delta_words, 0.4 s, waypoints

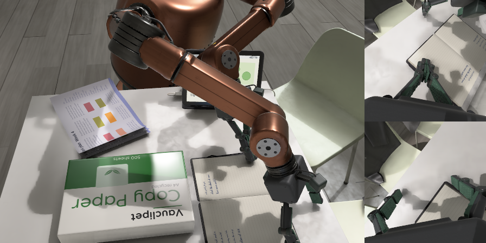R 307 718 403, 46 84 -27, -54 2 -84, 138. L 195 694 604, 34 81 -47, -82 0 -58, 0. Camera 727, 1 69 72, 100 -1 0

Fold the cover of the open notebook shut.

R left 1 up 43 away 9 tipaway 1 cw 1 L down 8 near 1 tipaway 0 open 1
